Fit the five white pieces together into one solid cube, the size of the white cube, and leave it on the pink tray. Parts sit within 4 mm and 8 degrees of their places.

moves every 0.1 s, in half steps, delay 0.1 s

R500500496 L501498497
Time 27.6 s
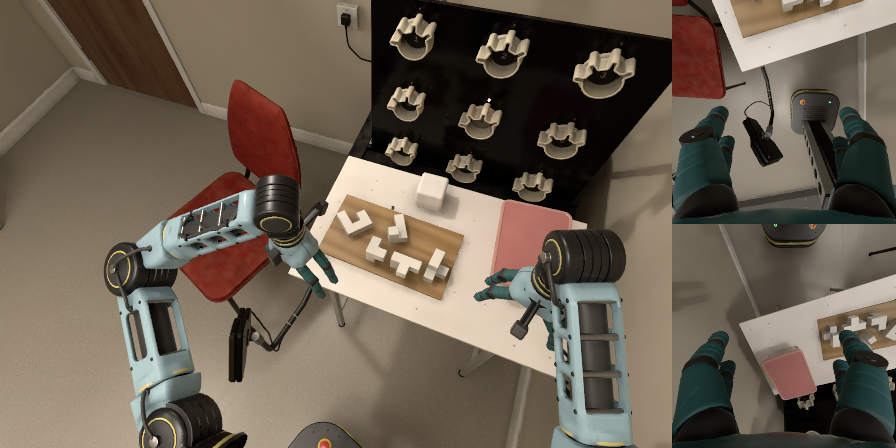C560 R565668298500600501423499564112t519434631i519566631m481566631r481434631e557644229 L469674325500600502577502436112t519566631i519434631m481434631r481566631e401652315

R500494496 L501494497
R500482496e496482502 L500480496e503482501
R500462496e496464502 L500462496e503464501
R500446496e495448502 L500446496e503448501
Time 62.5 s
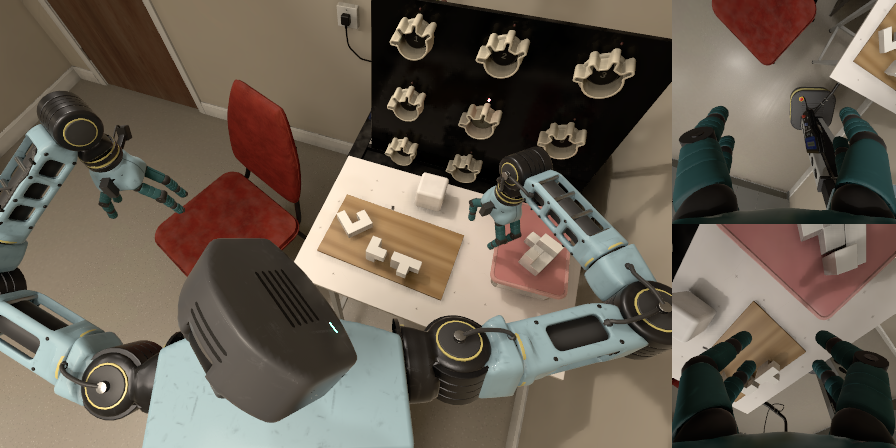C560 R570706363495600497535499406066t519459631i519541631m481541631r481459631e597647290 L395654351498600501600502504112t519566631i519434631m481434631r481566631e351632298

R366498514501544498500e473512578
R367498512501544498500
R366498511500544497500
R367500512500544497500
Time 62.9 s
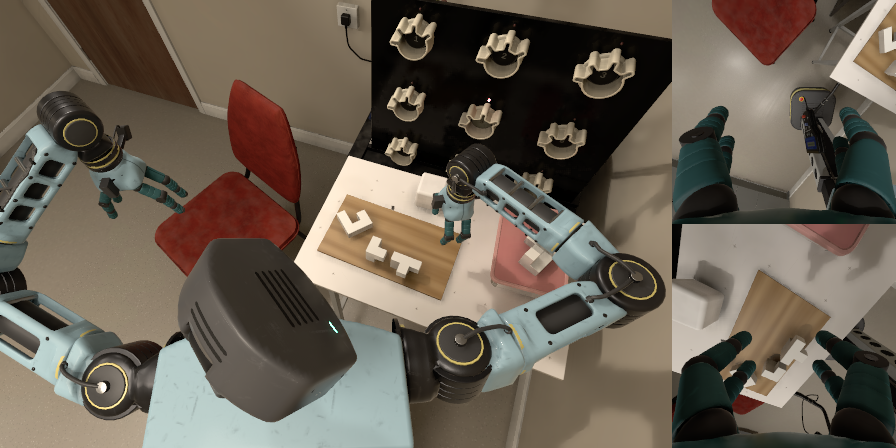C560 R547706365496600499509499400066t519459631i519541631m481541631r481459631e593650302 L395654351498600501600502504112t519566631i519434631m481434631r481566631e351632298

R367500512500544500500
R369502513500542500500
R370506512500540500500
R376516511498536499500
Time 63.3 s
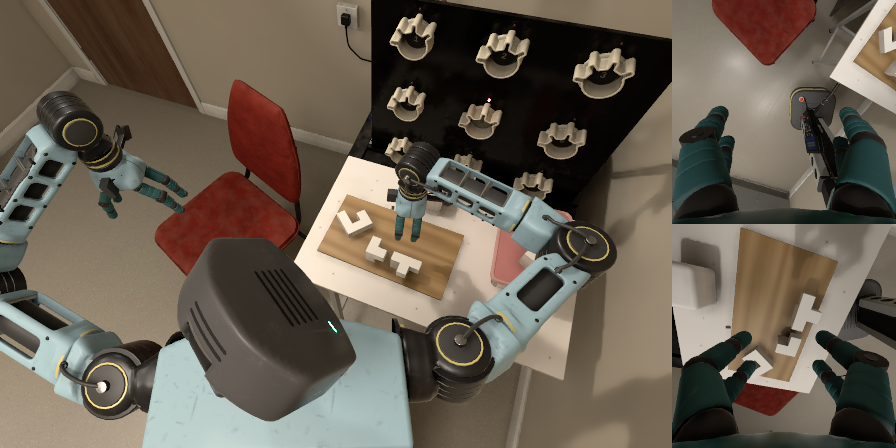C560 R524706368498600499482499402066t519459631i519541631m481541631r481459631e583653318 L395654351498600501600502504112t519566631i519434631m481434631r481566631e351632298

R399544511501530498500
R427574507500524500500
R461594505502518501500
R484600501502512501500
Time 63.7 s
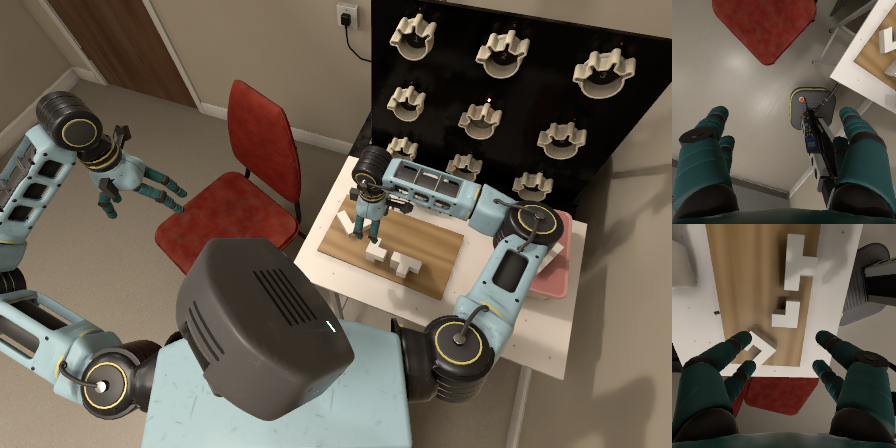C560 R507711369499600499465499407066t519459631i519541631m481541631r481459631e570658330 L395654351498600501600502504112t519566631i519434631m481434631r481566631e351632298

R498586499
R501564498
R503536500
hold
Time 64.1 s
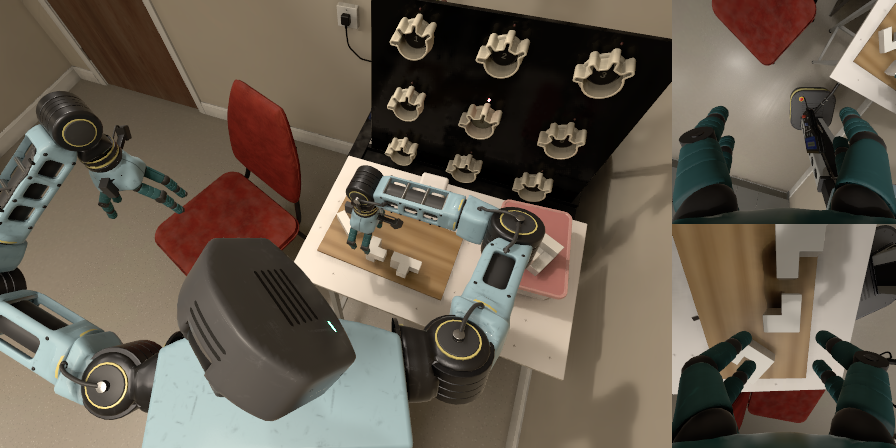C560 R503729370499600499458499409066t519459631i519541631m481541631r481459631e567664331 L395654351498600501600502504112t519566631i519434631m481434631r481566631e351632298

hold
R502500497
R502500497
R502502497500502500500
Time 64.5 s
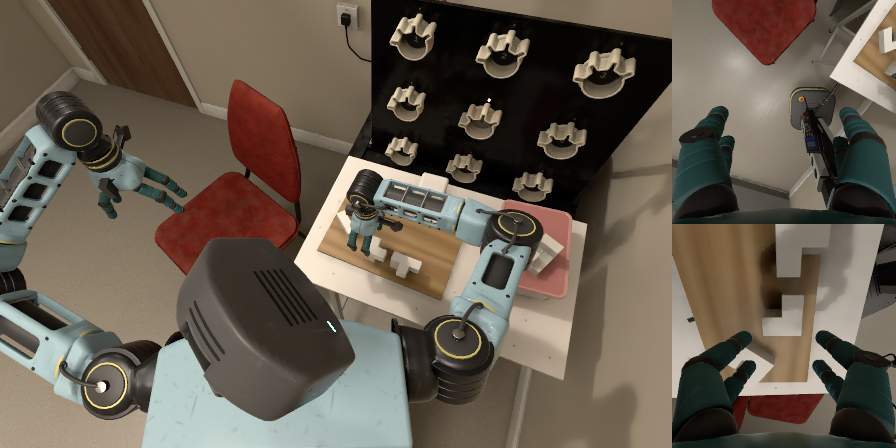C560 R503731370499600499458499409066t519459631i519541631m481541631r481459631e567665330 L395654351498600501600502504112t519566631i519434631m481434631r481566631e351632298

R504518501
R506536502
R507554500
R507560498500502500500
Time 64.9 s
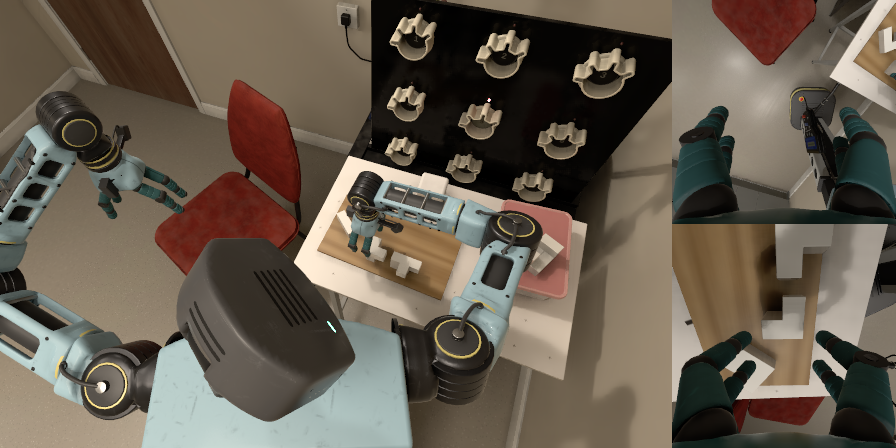C560 R503733370499600499457499410066t519459631i519541631m481541631r481459631e566666330 L395654351498600501600502504112t519566631i519434631m481434631r481566631e351632298

R504554498
R502542497
R500524497
hold
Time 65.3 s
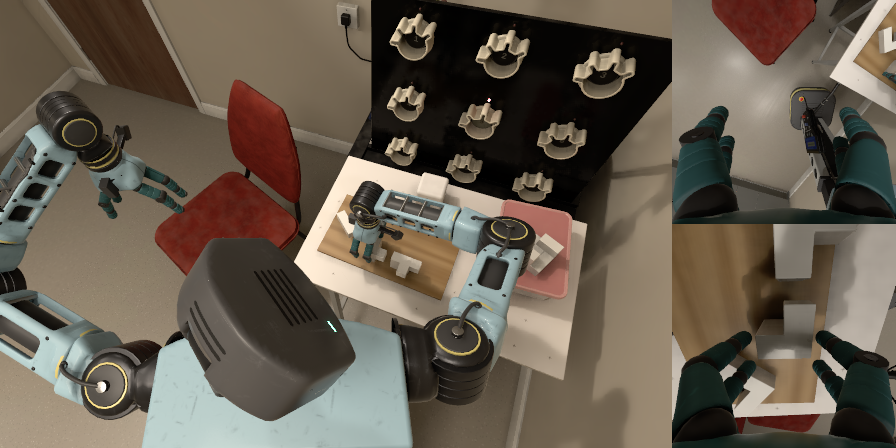C560 R504743370499600499457498410066t519459631i519541631m481541631r481459631e565670329 L395654351498600501600502504112t519566631i519434631m481434631r481566631e351632298

hold
hold
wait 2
R504500498
hold
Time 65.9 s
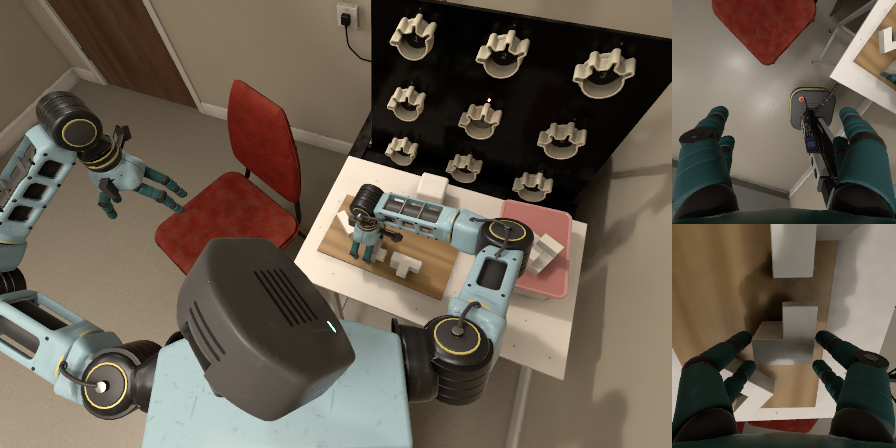C560 R504745370499600499457499410066t519459631i519541631m481541631r481459631e565671329 L395654351498600501600502504112t519566631i519434631m481434631r481566631e351632298

hold
hold
Rt500506500i500494500m500494500r500506500
Rt500503500i500495500m500495500
Rt500515498i500477497m500477497r500523497
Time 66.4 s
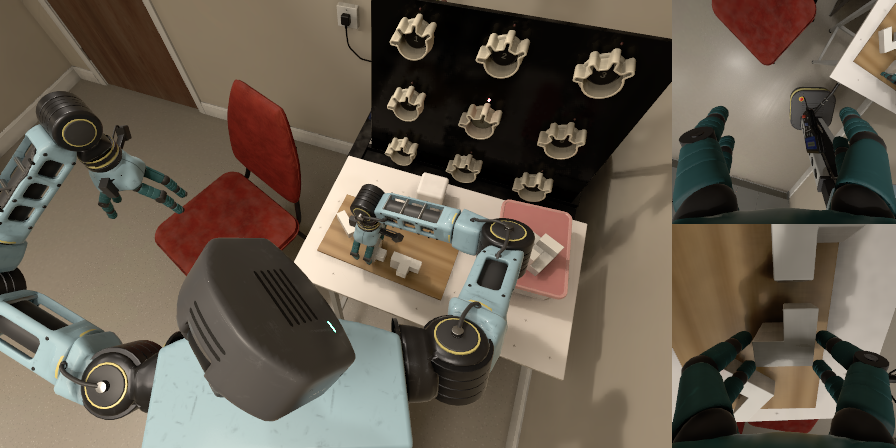C560 R504745370499600499457499410066t519459631i519541631m481541631r481459631e565671329 L395654351498600501600502504112t519566631i519434631m481434631r481566631e351632298

R501498498t500505500i500495500m500495500r500505500
Rt500505500i500495500m500495500r500504500
Rt500510499i500485497m500489498r500511498
Rt500522494i500467489m500471490r500529490
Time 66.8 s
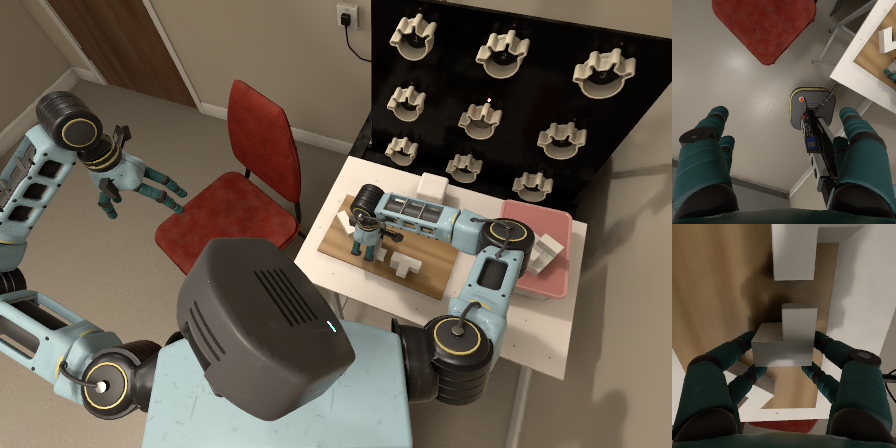C560 R504745370499600499457499410050t519466631i519532631m481529630r481471630e565671329 L395654351498600501600502504112t519566631i519434631m481434631r481566631e351632298

Rt500528491i500458482m500463483r500537483
Rt500522493i500465487m500478490r500522490
Rt500515497i500474492m500501501r500499501
Rt500510499i500481496m500509505r500491505
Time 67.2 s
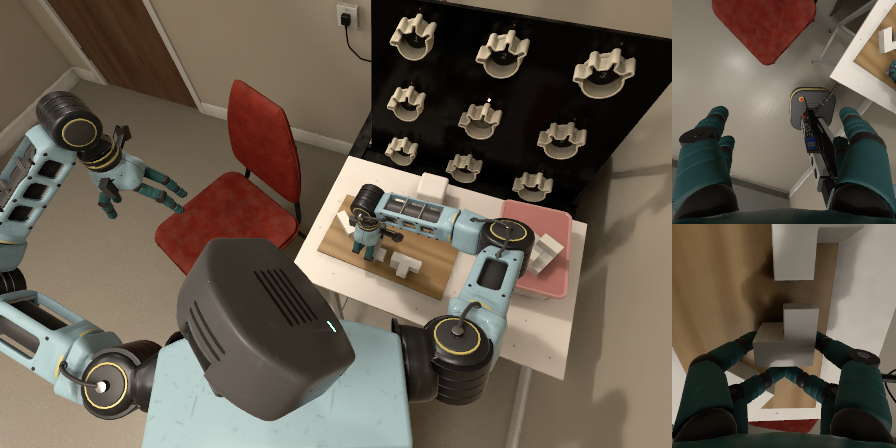C560 R504745370499600499457499410046t519469630i519531631m481506623r481495623e565671329 L395654351498600501600502504112t519566631i519434631m481434631r481566631e351632298

Rt500507499i500486497m500513505r500487505
Rt500505500i500490499m500514505r500486505
Rt500504500i500493499m500512503r500488503
R501496498t500502500i500494499m500510502r500490502
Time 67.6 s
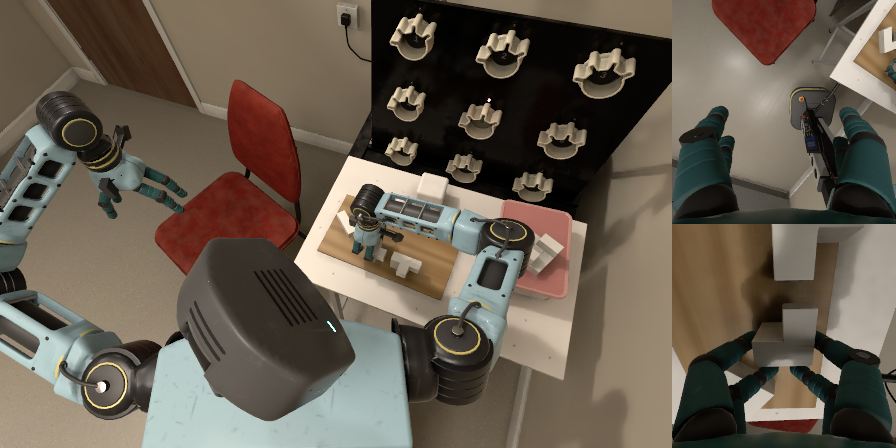C560 R504745370499600499457499410047t519468631i519531631m481514628r481486628e565671329 L395654351498600501600502504112t519566631i519434631m481434631r481566631e351632298

R501486498i500496499m500508501r500493501e499490504
R500472497t500504499i500493498m500503500r500498500e504482505
R500456497t500508499i500488498m500496499r500505499
R500444497t500512498i500481496m500488497r500512497
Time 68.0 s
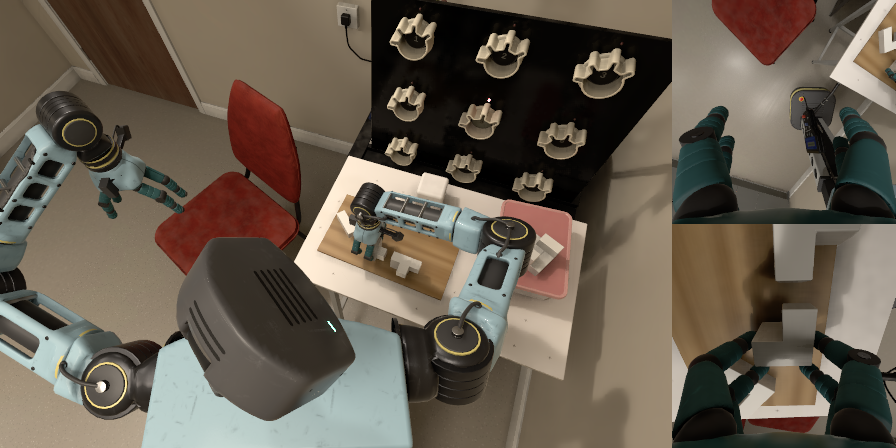C560 R504743370499600499457499410049t519467631i519532631m481526630r481475630e565669329 L395654351498600501600502504112t519566631i519434631m481434631r481566631e351632298

R502436497t500515497i500477494m500484495r500515495
R502438497t500513497i500480495m500489497r500510497
R502446497t500513498i500481496m500496500r500503500
R501460498t500510499i500486498m500505503r500495503
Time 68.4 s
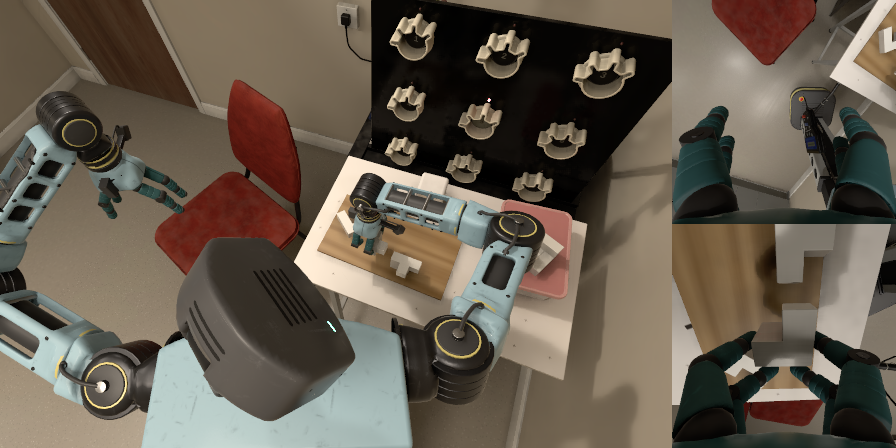C560 R505732370499600500457499410047t519468631i519531631m481513626r481488626e568665330 L395654351498600501600502504112t519566631i519434631m481434631r481566631e351632298

R501476498t500507499i500489498m500508503r500492503
Rt500506500i500490499m500509503r500491503
R501496498t500504500i500492499m500508502r500492502
Ri500493499m500507501r500494501
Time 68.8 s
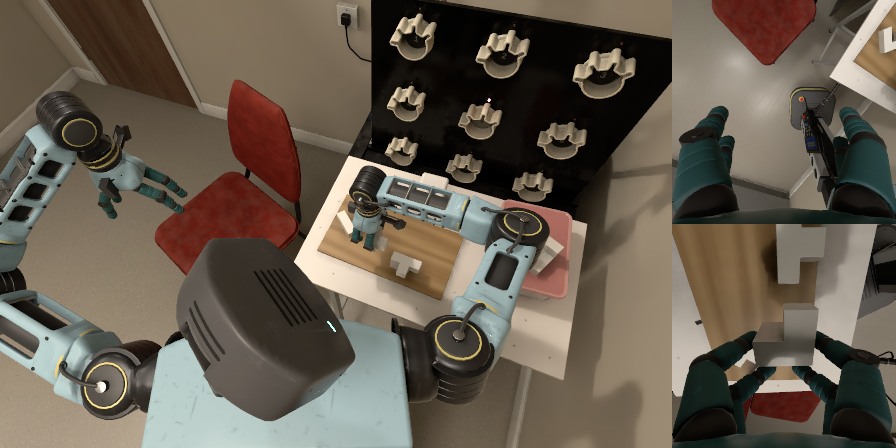C560 R505727370499600499457499410047t519468631i519532631m481518629r481482629e568663330 L395654351498600501600502504112t519566631i519434631m481434631r481566631e351632298

Rt500504499i500494499r500495500
R498498499t500503499m500504500r500496500
R490492497t500505499i500492499m500501500r500499500
R481490495502498501500t500508499i500487498m500495499r500505499
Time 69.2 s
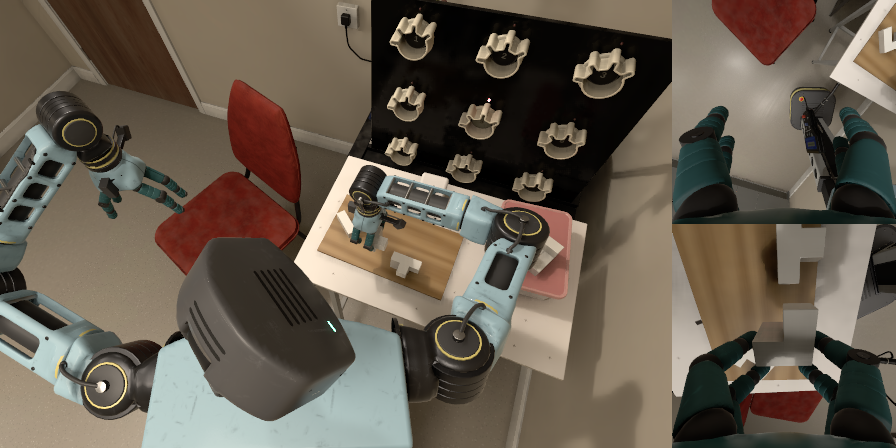C560 R505727370499600499457499410048t519467631i519532631m481525630r481476630e568663330 L395654351498600501600502504112t519566631i519434631m481434631r481566631e351632298

R479520494502498504500t500512498i500481496m500489497r500511497
R482554497t500513498i500480495m500488497r500512497
R492568497t500511498i500483496m500493498r500507498
R501560498502500501500t500508499i500487498m500501501r500499501
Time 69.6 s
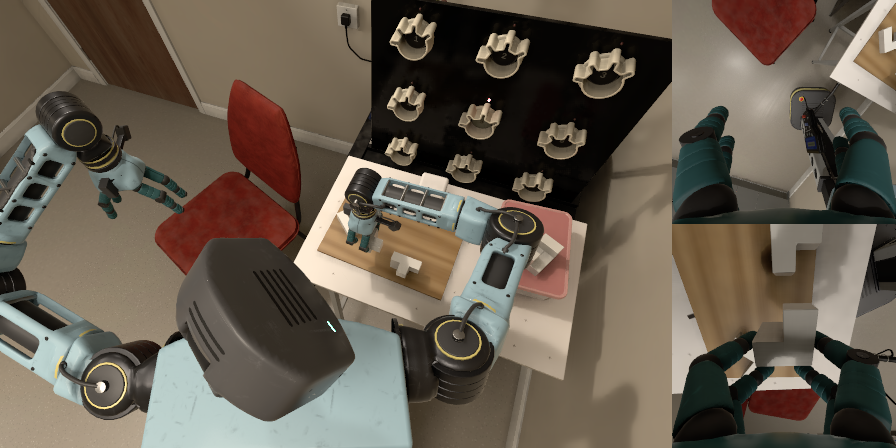C560 R501728369498600500457499410047t519468631i519531631m481519629r481481629e566665331 L395654351498600501600502504112t519566631i519434631m481434631r481566631e351632298

R502536497t500506499i500489498m500506502r500494502
Rt500505499i500491498m500508502r500492502
Rt500504500i500492499m500507502r500493502
R501500498t500504500i500493499m500506501r500494501
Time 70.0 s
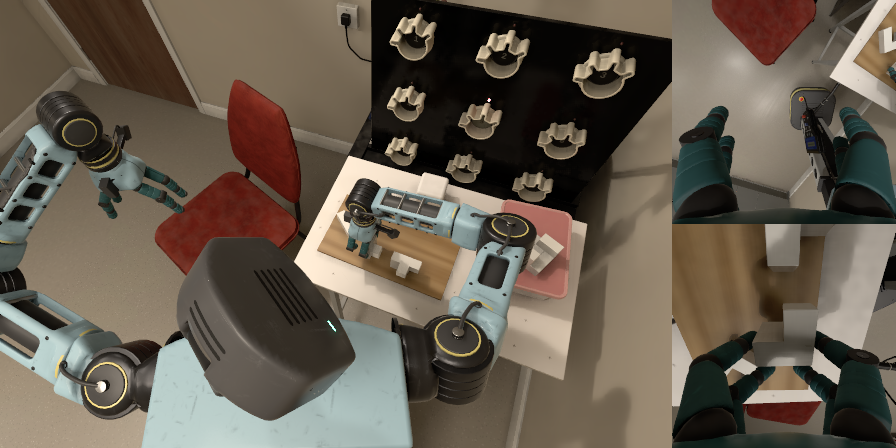C560 R501738370497600500457499410048t519468631i519532631m481519629r481481629e565668330 L395654351498600501600502504112t519566631i519434631m481434631r481566631e351632298

Ri500494499
R501502498t500505499i500492499m500501500r500499500
R501510498t500507499i500489498m500497499r500503499
R501520498502502501500t500510498i500485497m500493498r500507498
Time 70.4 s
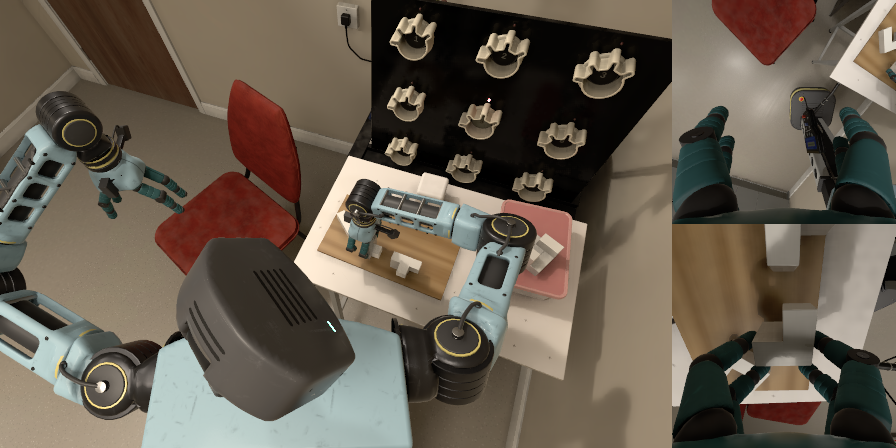C560 R501738370497600500457499410048t519467631i519532631m481524630r481476630e565668330 L395654351498600501600502504112t519566631i519434631m481434631r481566631e351632298

R501524498
R501524498t500509499i500486497m500496499r500504499
R501522498t500507500i500488498m500501501r500499501
R501518498t500505499i500490498m500504501r500496501
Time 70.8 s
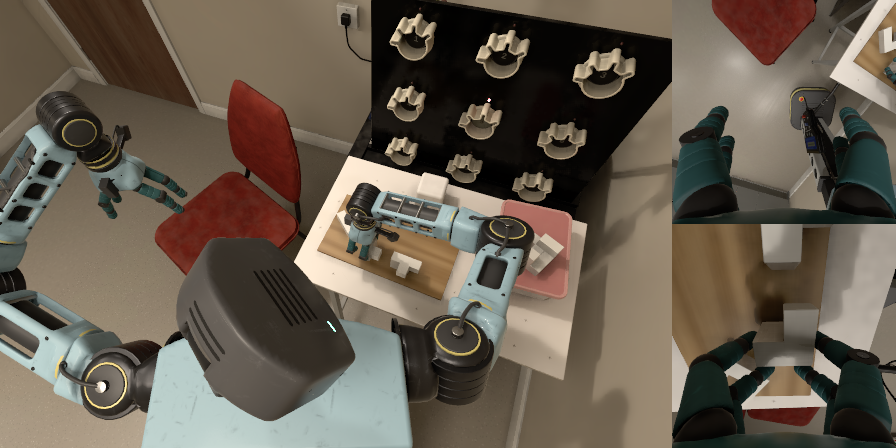C560 R501742370497600501457499410047t519468631i519532631m481519629r481482628e564670330 L395654351498600501600502504112t519566631i519434631m481434631r481566631e351632298

R501512498t500504500i500492499m500505502r500495502
R501504498i500493499m500505501r500495501
Rt500504500i500494499m500504501r500496501
hold
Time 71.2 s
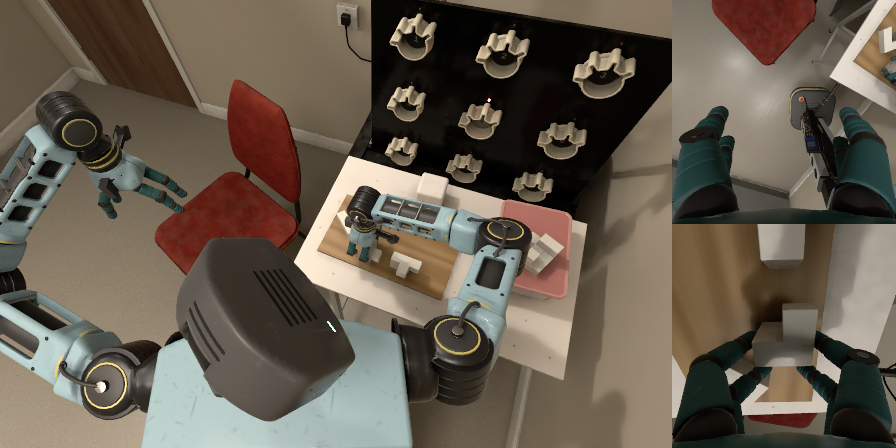C560 R501745370497600501457499410048t519467631i519531631m481522630r481478630e564671330 L395654351498600501600502504112t519566631i519434631m481434631r481566631e351632298

Rt500506499i500491499m500499500r500501500
Rt500505499i500492498m500498499r500502499
Rt500502500i500497500m500499500r500501500
Rt500498500i500501500m500502500r500498500
Rt500496500i500503500m500505500r500495500
Rt500494500i500505500m500507500r500493500
Rt500489500i500511500m500516501r500484501
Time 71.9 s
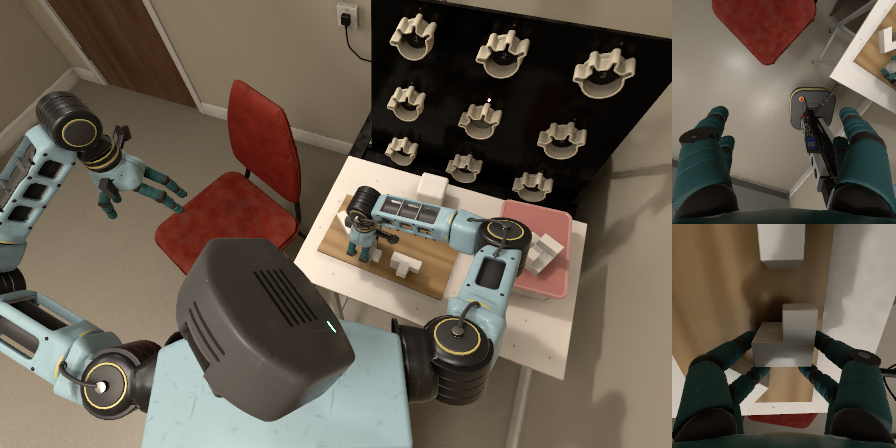C560 R501745370497600501457499410051t519465631i519533631m481525630r481475630e564671330 L395654351498600501600502504112t519566631i519434631m481434631r481566631e351632298

Rt500495500i500508500
Ri500505500
Rm500505500
Rr500497500
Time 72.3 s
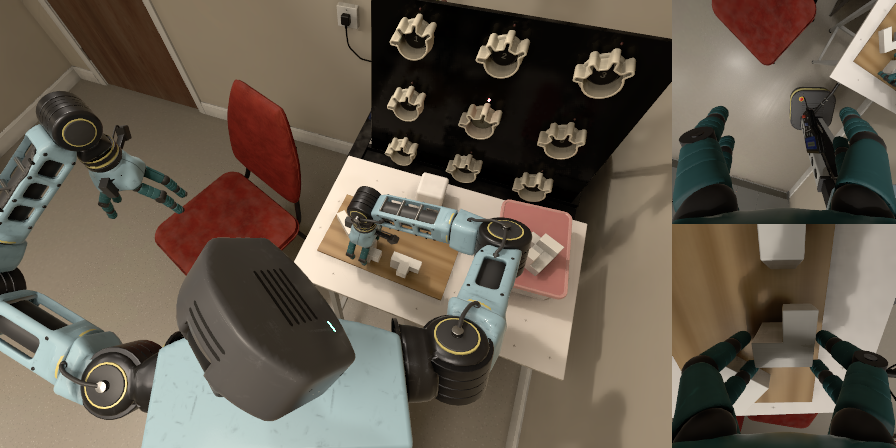C560 R501745370497600501457499410067t519458631i519541631m481539631r481461631e564671330 L395654351498600501600502504112t519566631i519434631m481434631r481566631e351632298

hold
Rr500499500
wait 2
R501486498
R501470498
R501452498
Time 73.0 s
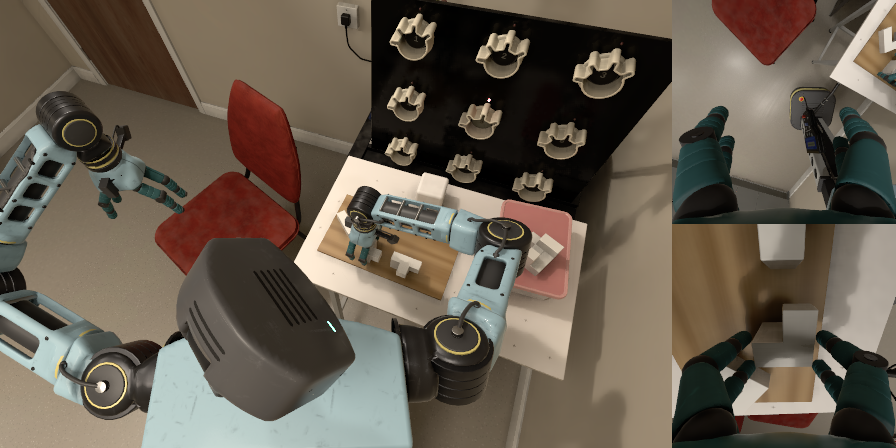C560 R501744370497600501457499410067t519459631i519541631m481541631r481459631e564670330 L395654351498600501600502504112t519566631i519434631m481434631r481566631e351632298

R504438495
R501430496498500499500
R500426497
R500438497498500496500
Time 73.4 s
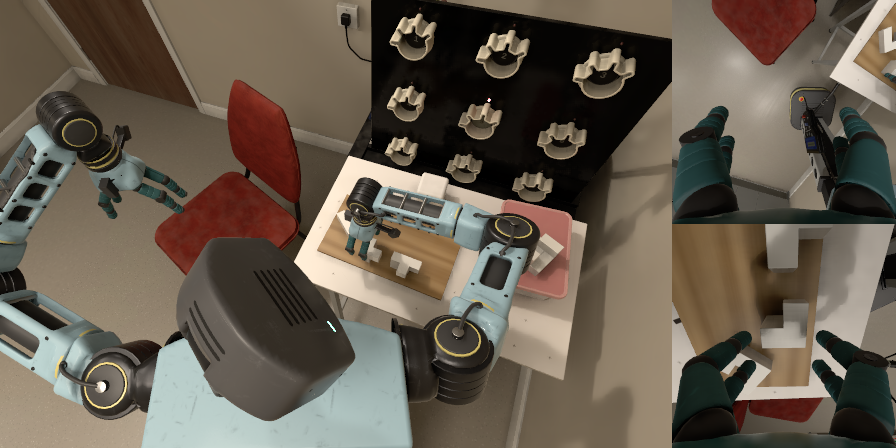C560 R501734369497600501457499410067t519459631i519541631m481541631r481459631e566667330 L395654351498600501600502504112t519566631i519434631m481434631r481566631e351632298

R498450499496500495500
R500470497
hold
R501496498
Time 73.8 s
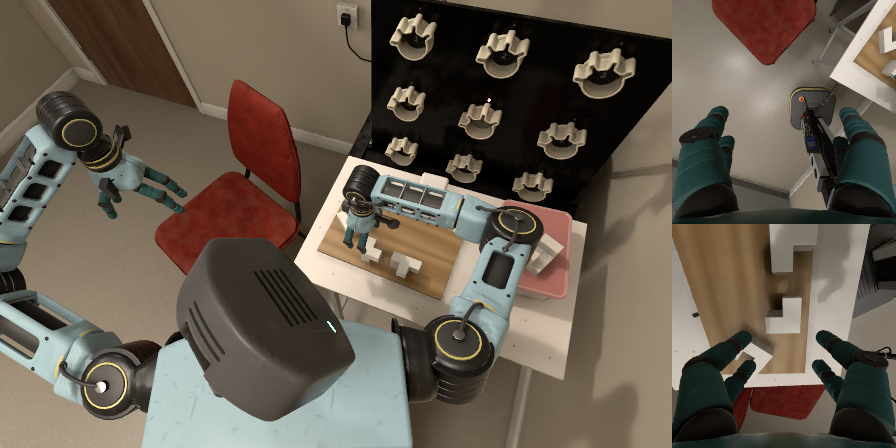C560 R501725369499600500456499410067t519459631i519541631m481541631r481459631e566663331 L395654351498600501600502504112t519566631i519434631m481434631r481566631e351632298

hold
hold
R508500496500492500500t500494500i500506500m500507500r500493500
R515500494500480500500t500484500i500516500m500517500r500484500
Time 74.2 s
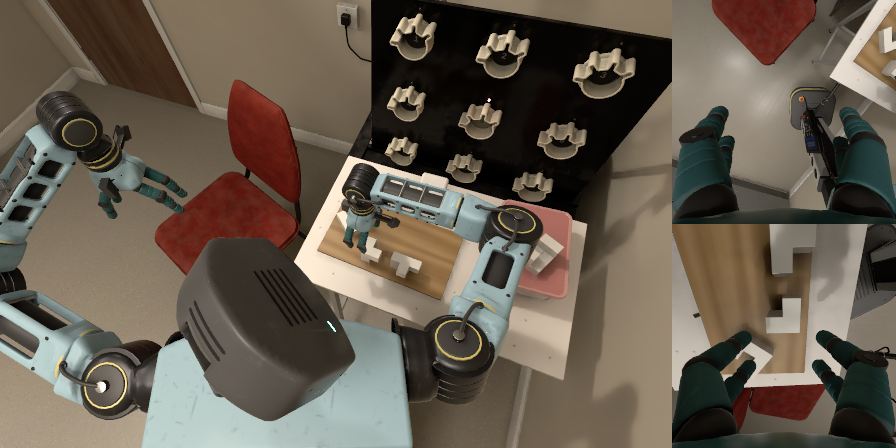C560 R501725369499600499456499410067t519459631i519541631m481541631r481459631e566663331 L395654351498600501600502504112t519566631i519434631m481434631r481566631e351632298

R522498491500462500500
R527498491502444501500
R534498485500426500500e529482485
R542498484500412500500
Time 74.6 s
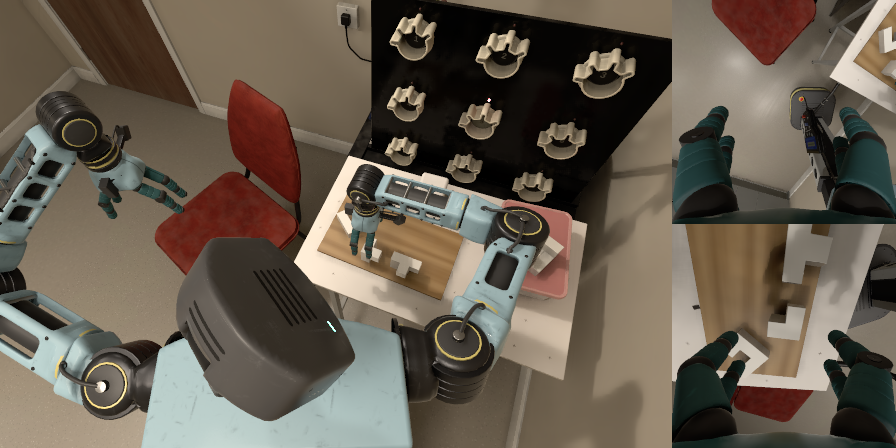C560 R504725369499600499475499403096t519444631i519555632m481556632r481445631e569662330 L395654351498600501600502504112t519566631i519434631m481434631r481566631e351632298

R548498484500404500500
R552498482500400500500r500499500
R556496480500400500500
R560496478500400500500
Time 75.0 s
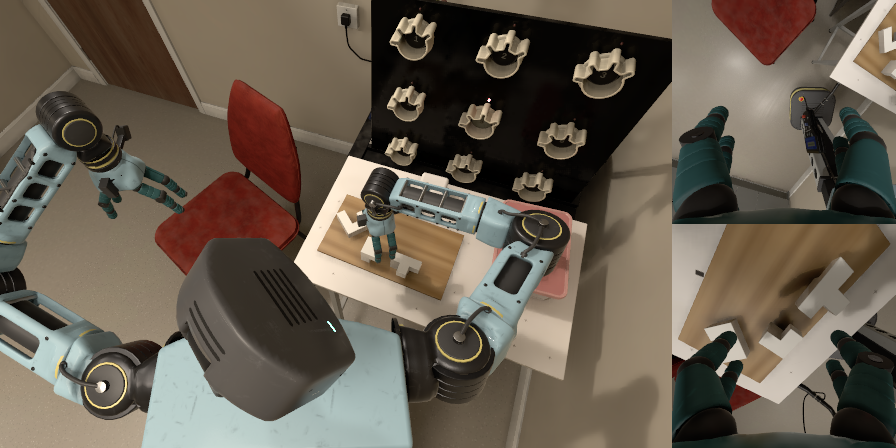C560 R511724367500600499531499405098t519443631i519557631m481557631r481443631e575659325 L395654351498600501600502504112t519566631i519434631m481434631r481566631e351632298

R558496477498406499500
R554498478498414499500
R548498484498432499500
R543498487500450500500
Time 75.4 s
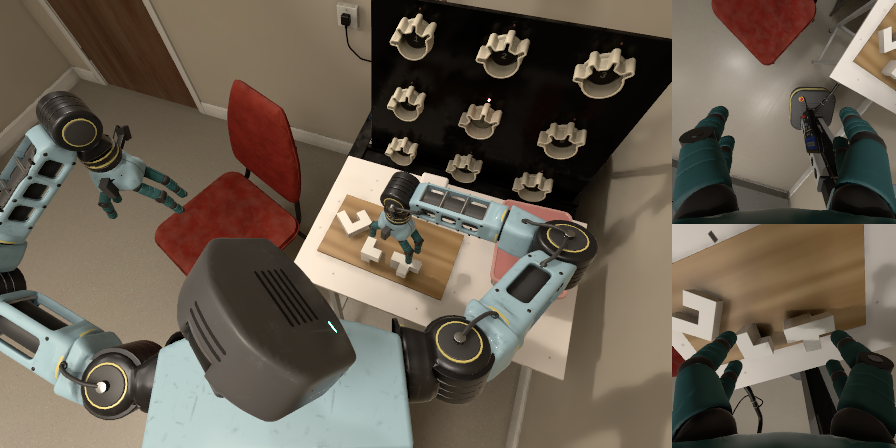C560 R520724363500600499578499437098t519443631i519557631m481557631r481443631e582657319 L395654351498600501600502504112t519566631i519434631m481434631r481566631e351632298

R538498489500472500500
R533498490500486500500
R522500491
hold
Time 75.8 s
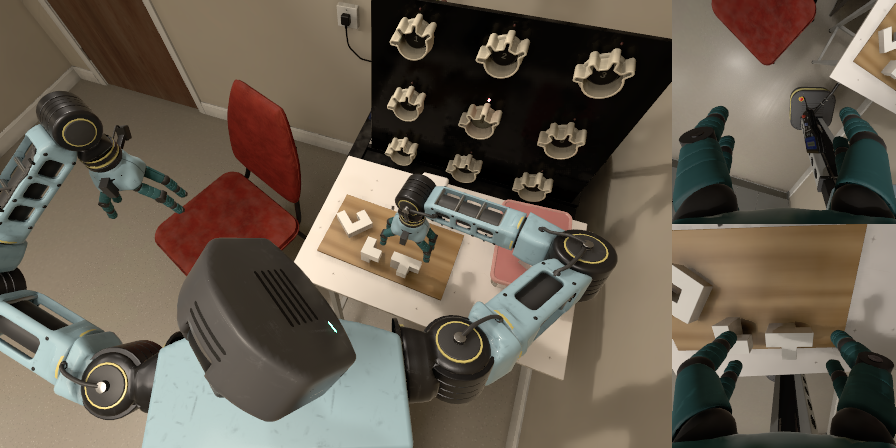C560 R527724362500600499590499457098t519443631i519557631m481557631r481443631e587655313 L395654351498600501600502504112t519566631i519434631m481434631r481566631e351632298

hold
R501498498
hold
R501500498
R501512498
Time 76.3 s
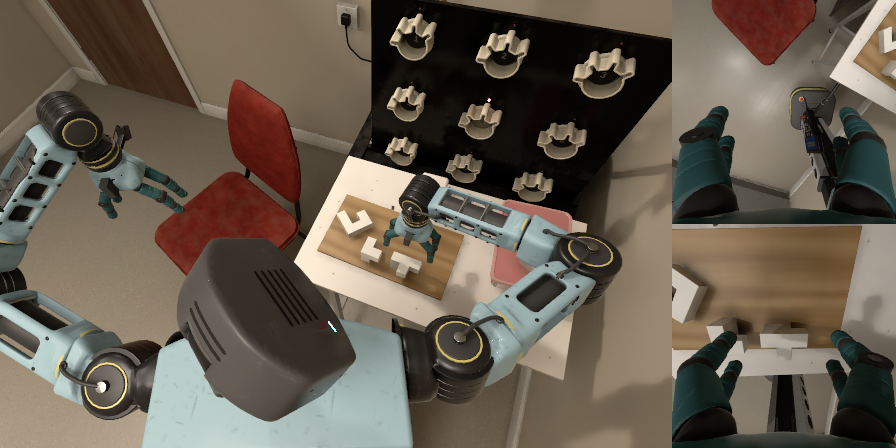C560 R528724361501600499591499458098t519443631i519557631m481557631r481443631e587655312 L395654351498600501600502504112t519566631i519434631m481434631r481566631e351632298

R501528498
R501548498
R501560498
R501564496
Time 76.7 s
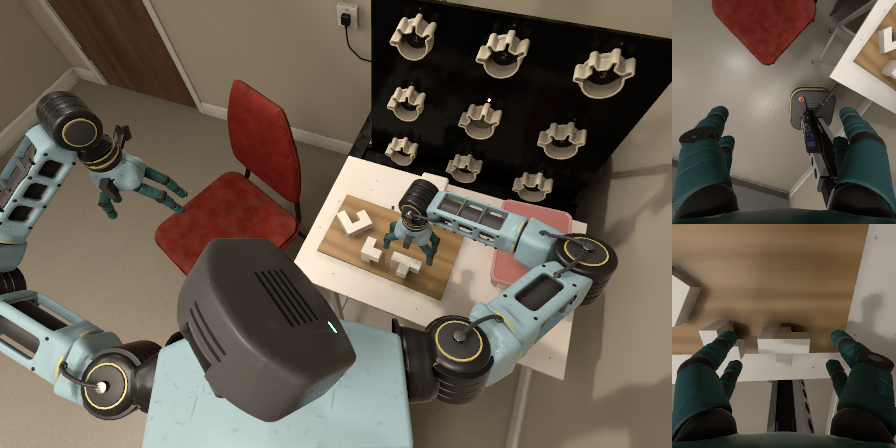C560 R528729361501600498590499457098t519443631i519557631m481557631r481443631e587657313 L395654351498600501600502504112t519566631i519434631m481434631r481566631e351632298

R501558496e490512510
R500546497e491510508
R500534497
R501520498
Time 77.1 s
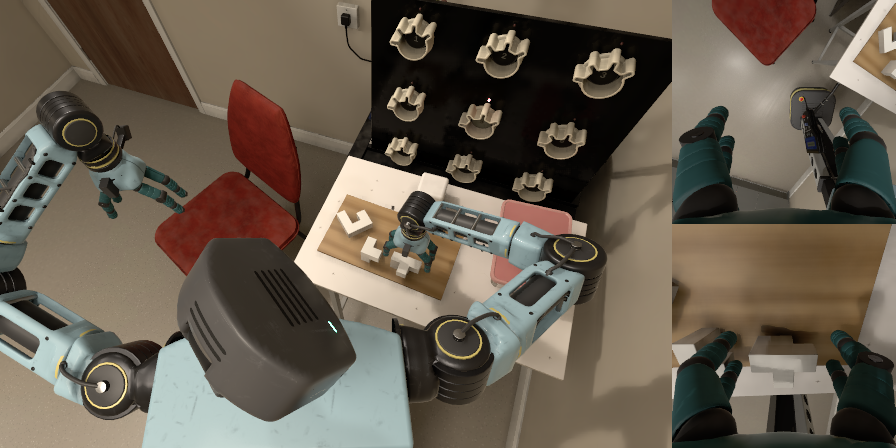C560 R528739361501600498590499457098t519443631i519557631m481557631r481443631e585659314 L395654351498600501600502504112t519566631i519434631m481434631r481566631e351632298

hold
hold
hold
Rt500505500i500495500m500495500r500506500
Rt500511500i500489500m500489500r500512500
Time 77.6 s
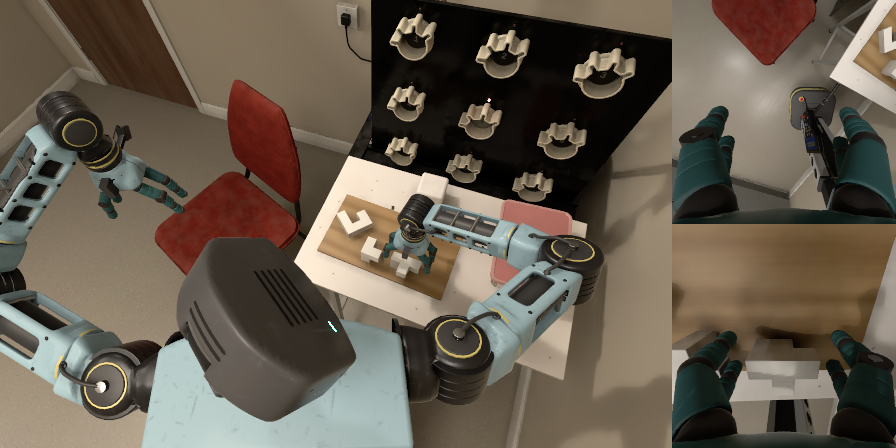C560 R528741361501600499590499457098t519443631i519557631m481557631r481443631e585660314 L395654351498600501600502504112t519566631i519434631m481434631r481566631e351632298

Rt500511500i500489500m500489500
Rt500510500i500489500m500489500r500511500
Rt500504500
Rt500516499i500476498m500476498r500525498
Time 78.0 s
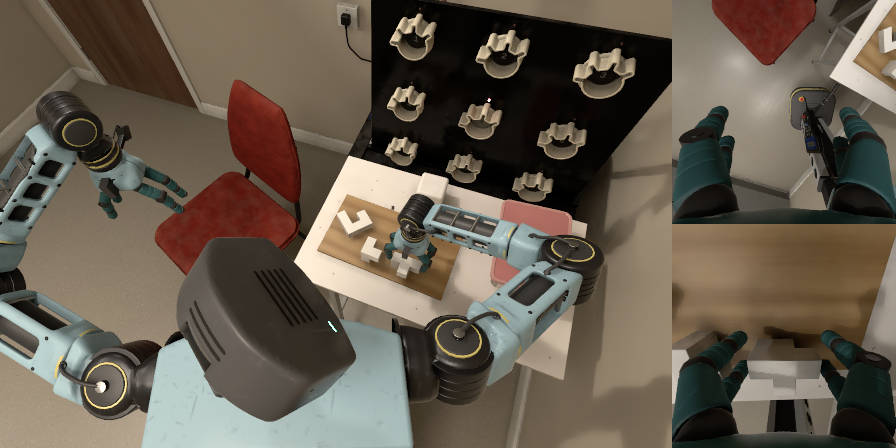C560 R528741361501600499590499457076t519454631i519547631m481547631r481453631e585660314 L395654351498600501600502504112t519566631i519434631m481434631r481566631e351632298

Rt500527496i500459491m500458491r500543491
Rt500527495i500459489m500454489r500546489
Rt500490501i500515501m500497500r500502500
Rm500497500
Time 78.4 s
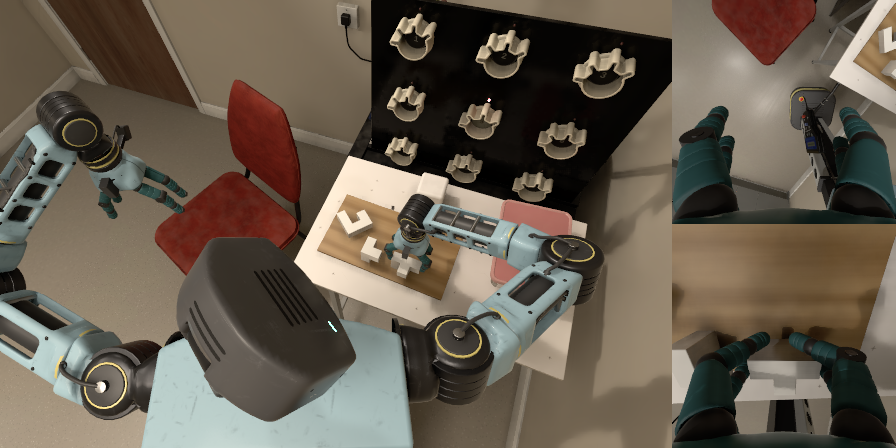C560 R528741361501600499590499457012t519481628i519509625m481545631r481457631e585660314 L395654351498600501600502504112t519566631i519434631m481434631r481566631e351632298

Rm500496500
Rt500492500m500494500r500504500
Rr500505500
Rm500493500r500506500
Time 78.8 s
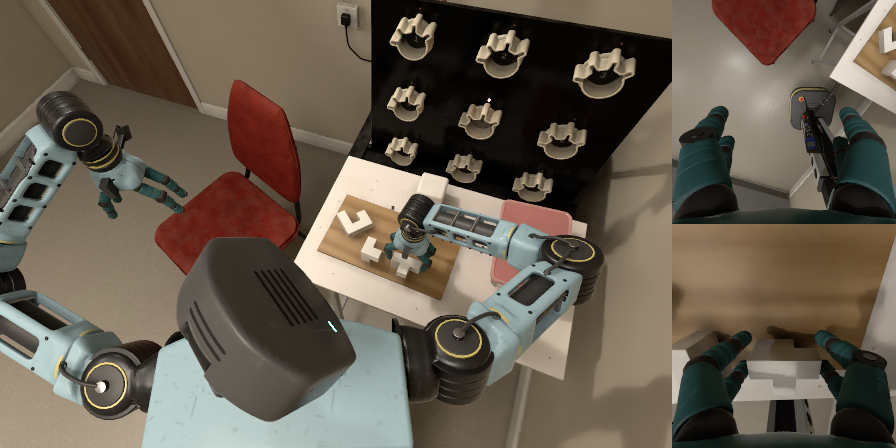C560 R528741361501600499590499457066t519458632i519541631m481546631r481454631e585660314 L395654351498600501600502504112t519566631i519434631m481434631r481566631e351632298

Rm500493500
Rm500492500r500507500
Rr500508500
Rm500491500
Rr500509500
Rm500490500r500510499
R500496497
R501480498m500489500r500511499
R500462500
R502440501m500488500r500512500
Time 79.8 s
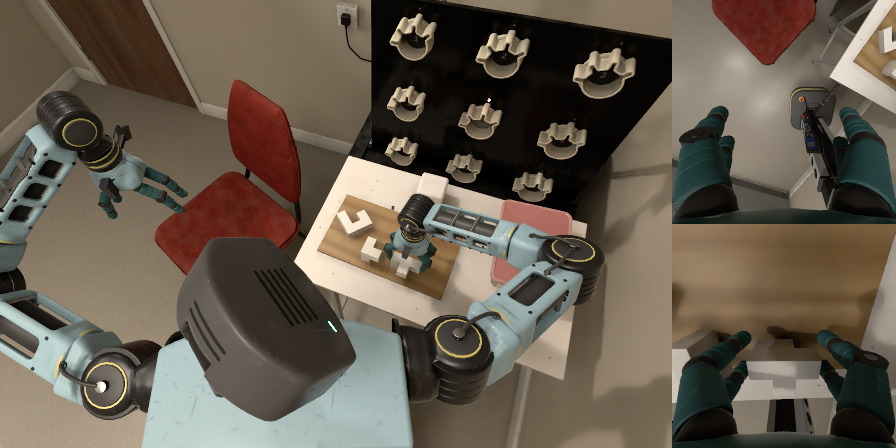C560 R528740361501600499590499457068t519458631i519542631m481545631r481455630e585660314 L395654351498600501600502504112t519566631i519434631m481434631r481566631e351632298

R502426501
R500428500m500487500r500513500
R500444497m500486499
R500466497r500514500
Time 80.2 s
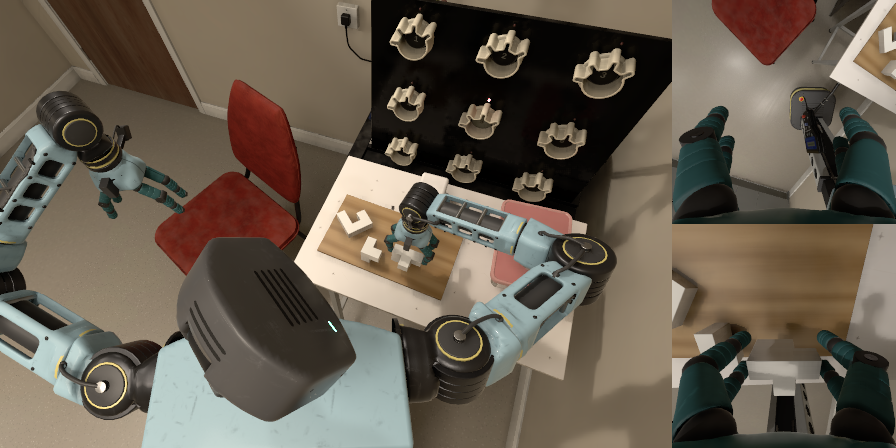C560 R529729361500600499590499457068t519458631i519542631m481545631r481455630e587656313 L395654351498600501600502504112t519566631i519434631m481434631r481566631e351632298

Rm500485499
Rr500515500
Rm500485499
Rm500484499r500516500
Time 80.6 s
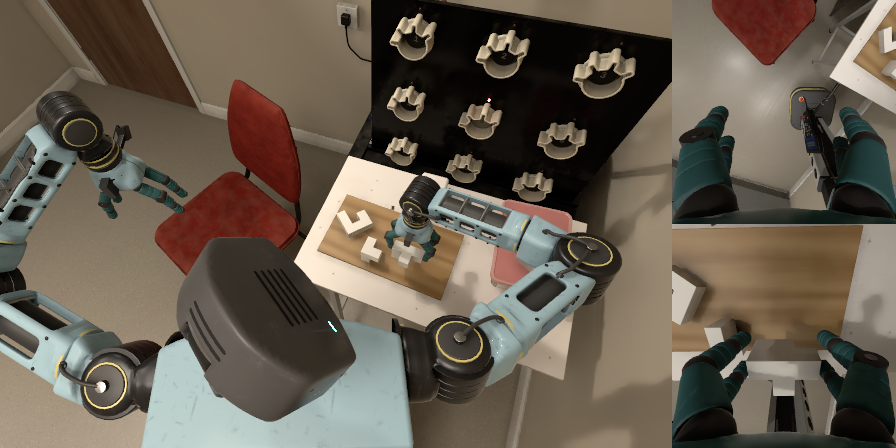C560 R528725361501600499590499457068t519458631i519542631m481544631r481455631e587655312 L395654351498600501600502504112t519566631i519434631m481434631r481566631e351632298

R501496498r500517500
R501482498
R504464498500498500500m500483500r500518500
R516440499500492500500
R532422501500482500500r500519500
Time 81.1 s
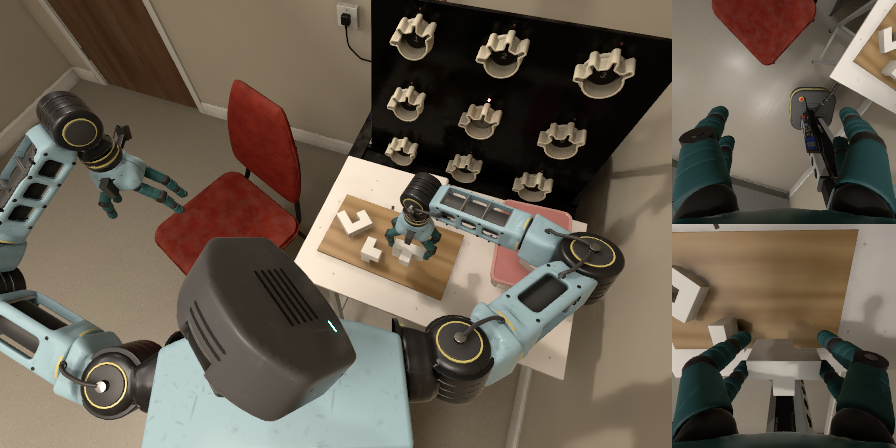C560 R529722361501600499591499458068t519458631i519542631m481544631r481455631e588654312 L395654351498600501600502504112t519566631i519434631m481434631r481566631e351632298

R556420502500468500500m500482499r500519499
R580428503500454500500m500481499r500519499
R603446503498442499500r500520499
R616464503498434499500m500480499
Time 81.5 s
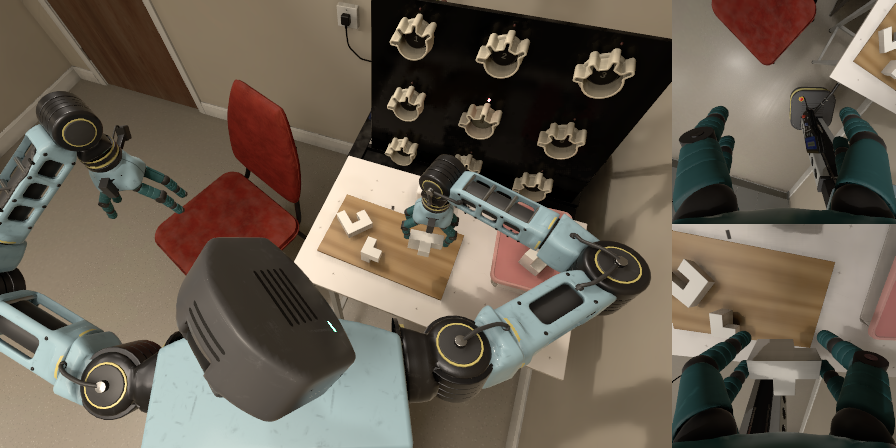C560 R537709362501600499596499474068t519458631i519542631m481545631r481455631e592650306 L395654351498600501600502504112t519566631i519434631m481434631r481566631e351632298

R623480503501430498500m500480498r500520498
R626488506501430498500m500479498r500521498
R627490509501430498500
R626492510501430498500m500478498
